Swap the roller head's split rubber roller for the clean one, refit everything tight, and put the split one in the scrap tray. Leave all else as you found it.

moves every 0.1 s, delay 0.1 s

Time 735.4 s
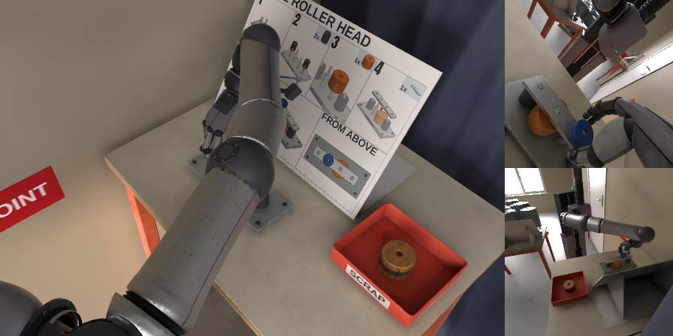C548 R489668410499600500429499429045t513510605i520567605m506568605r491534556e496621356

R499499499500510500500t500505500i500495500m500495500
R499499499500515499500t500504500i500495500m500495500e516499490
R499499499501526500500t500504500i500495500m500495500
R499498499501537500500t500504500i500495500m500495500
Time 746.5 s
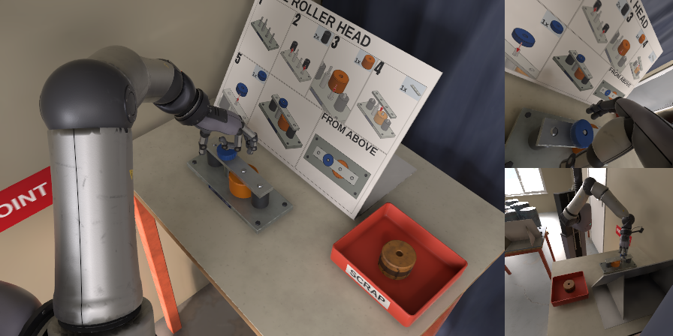C548 R489668410501600500599499510074t512496604i520583606m505583606r492534555e460581344

R499485499
R499476498500498500500
R498468494500491500500
R498466488500484500500e509477470
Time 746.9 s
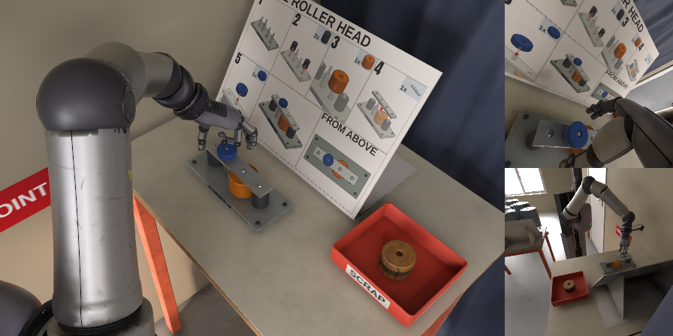C548 R488662410501600500599499513074t512496604i520583606m505583606r492534555e460579341

R496468483500479500500e512474464
R495471480500477500500
R495475477500476500500
R494477476499475500500
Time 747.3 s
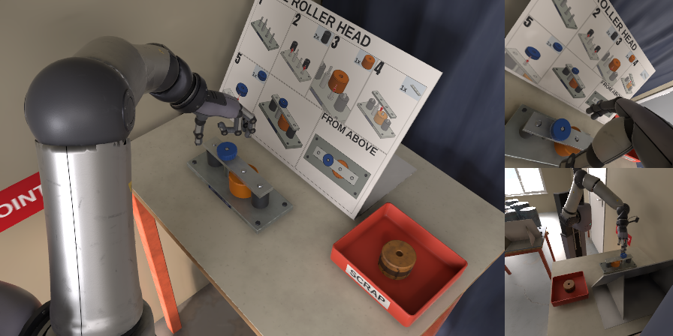C548 R488653404501600501594499535074t512496604i520583606m505583606r492534555e464571329

R493477474499475501500
R492477474499477501500e524486456
R492479476499480501500e538492459
R494483481500485500500e547499468
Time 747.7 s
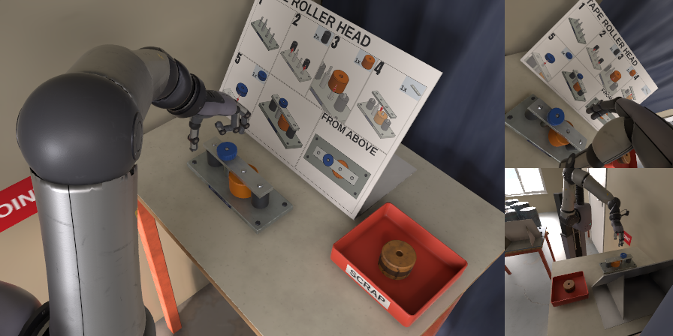C548 R485645395500600500580500560074t512496604i520583606m505583606r492534555e470566315

R496489488500490500500e540502480
Re524503490
hold
hold
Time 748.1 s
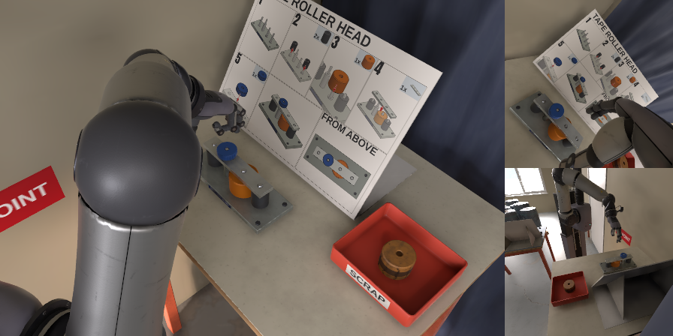C548 R485643393500600500576500565074t512496604i520583606m505583606r492534555e480566310

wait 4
R499500501
R500501501
hold
hold
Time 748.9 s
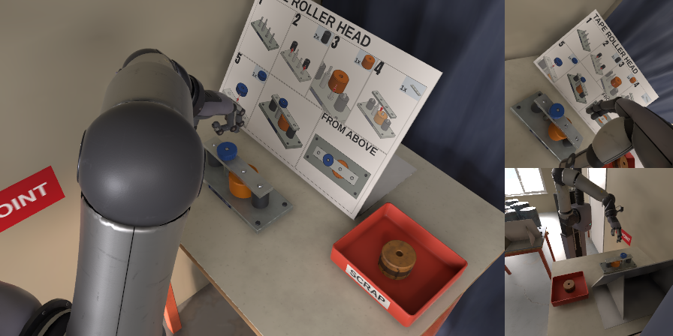C548 R485643393500600500576500565074t512496604i520583606m505583606r492534555e480566311

hold
hold
hold
hold
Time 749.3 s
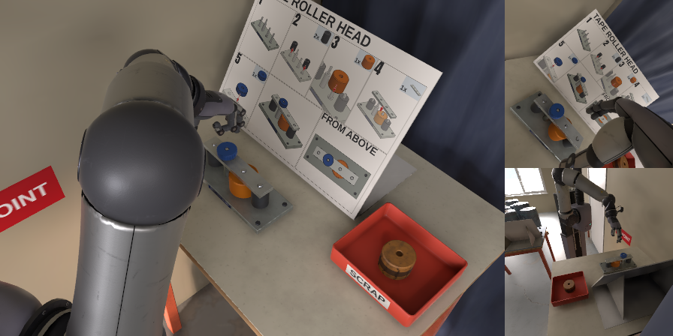C548 R485643393500600500576500565074t512496604i520583606m505583606r492534555e480566311

hold
hold
hold
hold
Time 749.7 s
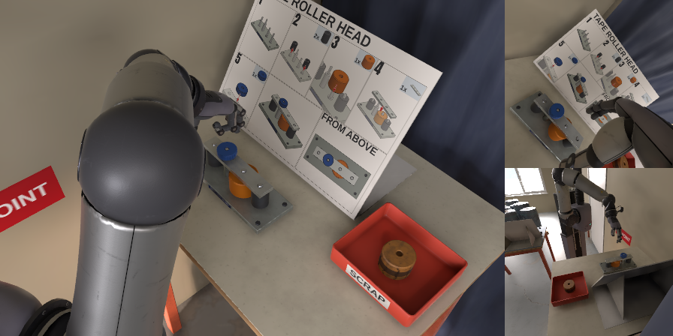C548 R485643393500600500576500565074t512496604i520583606m505583606r492534555e480566311

done
